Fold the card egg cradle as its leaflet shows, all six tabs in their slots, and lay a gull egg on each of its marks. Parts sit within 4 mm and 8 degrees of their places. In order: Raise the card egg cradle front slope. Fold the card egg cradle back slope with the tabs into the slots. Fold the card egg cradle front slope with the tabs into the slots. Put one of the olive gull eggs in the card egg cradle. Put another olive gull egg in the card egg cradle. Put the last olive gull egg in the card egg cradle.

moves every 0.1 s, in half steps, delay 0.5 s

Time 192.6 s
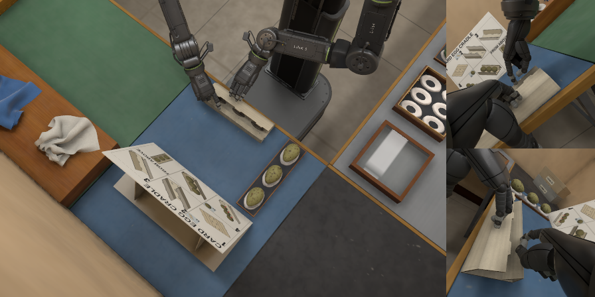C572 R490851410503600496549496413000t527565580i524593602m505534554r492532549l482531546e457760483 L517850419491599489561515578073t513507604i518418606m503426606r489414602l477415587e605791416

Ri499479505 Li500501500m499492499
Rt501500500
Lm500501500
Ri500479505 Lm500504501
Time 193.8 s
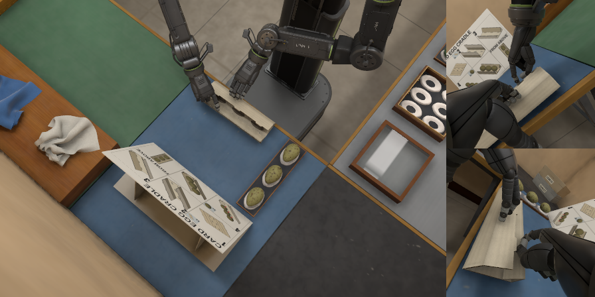C572 R490851409502600496549496413000t528566579i522594602m505534554r492532549l482531546e457761483 L517846418494600493562509578080t513507604i518415605m503415605r489414602l477415587e607792420

L495476488515500489500t500487500i500512500m500512500r500512500l500511502e492504510
R498518506 L495474488515500487500t500492500m500509500r500509500e490504510
R500516506 L493474488515500487500t500489500m500502500r500507500l500507500e486504509
R500514506i496479504 L493478486517500487500t502477495i500511498m500504498r500506500l500506500e482504509
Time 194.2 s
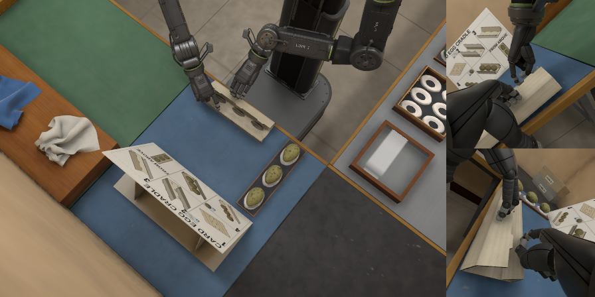C572 R490851409502600496549495413000t528565579i525592602m505534554r492532549l482531546e457761483 L517845418495600494562507578063t513499604i518423605m503422605r489421602l477420590e607792420

R500512506 L491484488517500487500t503465488i499519496m500509498e479504511
R500510506 L493488488517500487500t504466485i499520494m500512497e477504517
R500508506i496480504 L493490488517500487500t499516504i500494502m500500501e475504527
R500506506i496481504 L489488487517500489500m500496502e469508563
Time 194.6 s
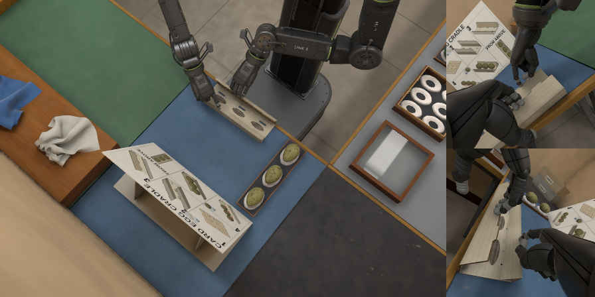C572 R490851409503600496549495413000t528565579i527591602m505534554r492532549l482531546e457761483 L517842416502600502562497579039t513486604i518435605m503435605r489434602l477432592e606792421

L491490488517500487500e461510600
L496494492513500489500e465506600
Ri497483503 L502500496e477502571
R498512506i497485502
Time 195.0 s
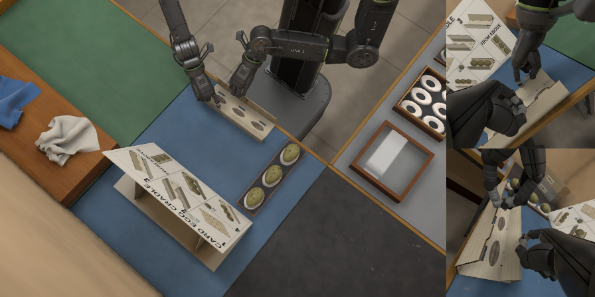C572 R490850409502600497549497413000t528565579i525590603m505534554r492532549l482531546e457761483 L516839415509599511561486578000t515458597i517449603m503443603r489437602l477436592e602793423

Ri498486502
Ri498487502
Ri498488502
Ri498489502
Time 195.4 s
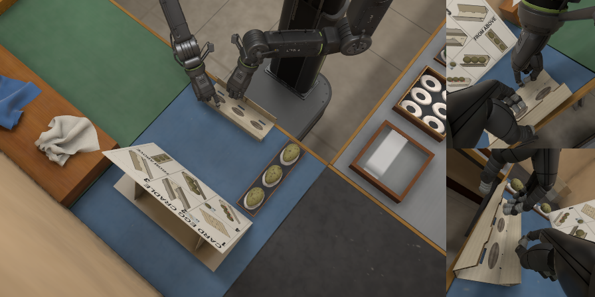C572 R490850409502600498549497413000t528565579i524586604m505534554r492532549l482531546e457761484 L514838413514597519560477576031t513483604i517439606m503439605r489437602l477436592e598794433

Ri498490502 L500506498
Ri499491501 L500514496
Ri499492501 L500522492
Ri499492501 L498524492
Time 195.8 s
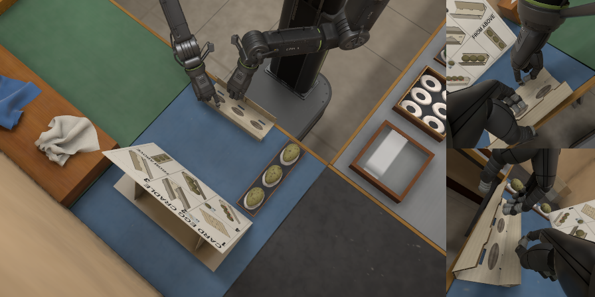C572 R491850409502600498549497413000t528565579i523585604m505534554r492532549l482531546e457760484 L515838413515597519560476576032t513483604i517439606m503439605r489437602l477436592e597794438

Ri499494501 L500524494502498500500
Ri499495501 L502524498504498498500
L504524500506500496500
Ri499495501 L504524500506500494500
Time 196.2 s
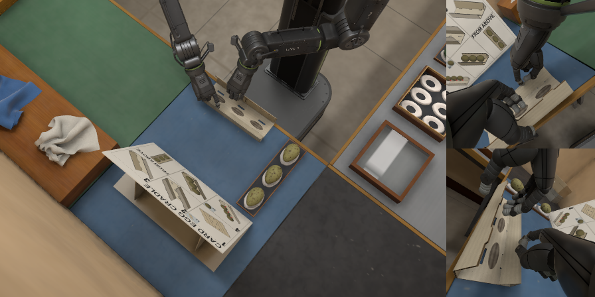C572 R490850409502600498549497413000t528565579i523587604m505534554r492532549l482531546e457760484 L515840413515597519560476576032t513483604i517439606m503439605r489437602l477436592e597794437

Ri499496501 L504518500
hold
Ri499497501 L502506500
L502502500502500500500
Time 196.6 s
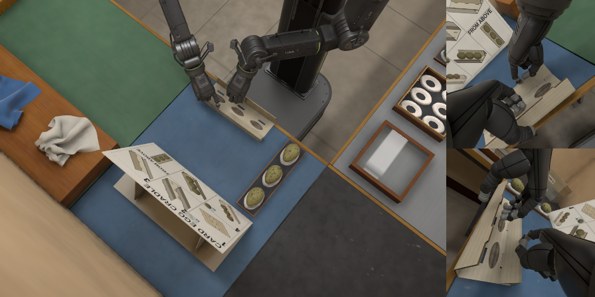C572 R490850410501600498549498413000t528565579i524588603m505534554r492532549l482531546e457761484 L515844412516597521559474576032t513483604i517439606m503439605r489437602l477436592e596794437

hold
Ri501497502
hold
Ri502498501
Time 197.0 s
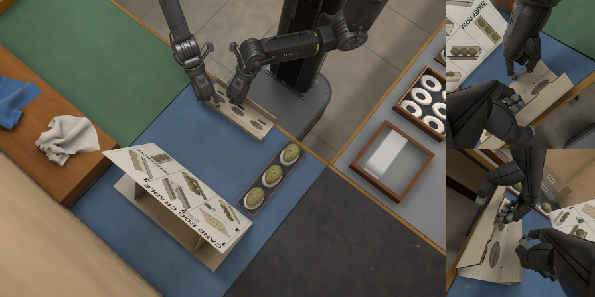C572 R490850410501600498549498413000t528565579i523589603m505534554r492532549l482531546e457761484 L515846412518596522559471576032t513483604i517439606m503439605r489437602l477436592e595794437

Ri502499500
hold
Ri502500500 L504500498
Ri502500500
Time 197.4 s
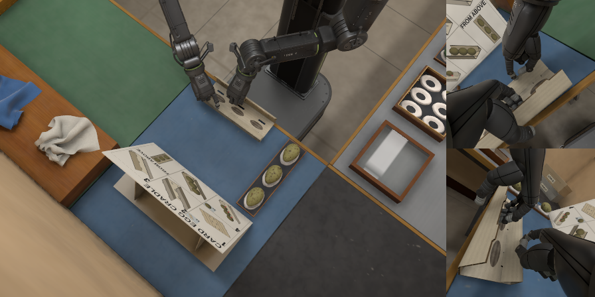C572 R490850410501600498549498413000t528565579i522590603m505534554r492532549l482531546e457761484 L515846412518596523559471575032t513483604i517439606m503439605r489437602l477436592e595794437

Ri502501500
hold
Ri502500501 L502500498
hold
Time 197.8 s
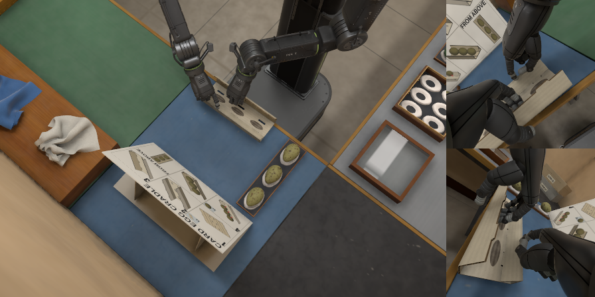C572 R490850410501600498549498413000t528565579i523590602m505534554r492532549l482531546e457761484 L515846412518596523559471575032t513483604i517439606m503439605r489437602l477436592e595794437

Ri501500500
Ri499497501
Ri499498501 Le503500482
Ri499498501 Le511498442
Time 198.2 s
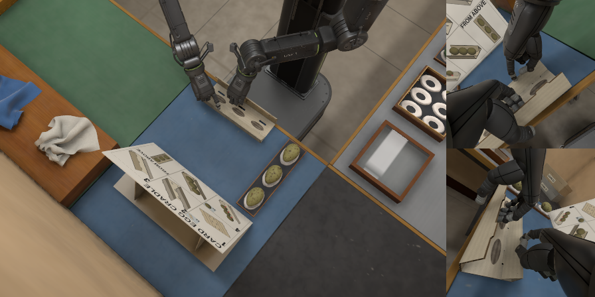C572 R490851410501600499549498413000t528565579i525594602m505534554r492532549l482531546e457761484 L515846412518596523559471575032t513483604i517439606m503439605r489437602l477436592e595794437

Le513494400
Ri499496501 L502500500e512484372
Le505474360
Ri499497500 Le495464360
